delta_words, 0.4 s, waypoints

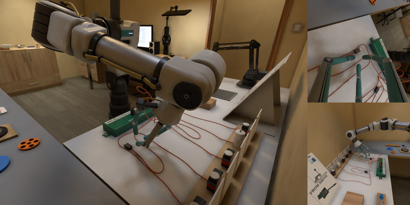R -37 311 433, -47 80 37, 22 -30 93, 27, tips 0 -20 199, 17 10 200, -17 10 199. Camera 358, 1 40 91, 100 -1 0

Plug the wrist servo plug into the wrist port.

R left 33 down 10 away 6 cw 3 tipleft 1 close 1t500500500i500499499m500500500
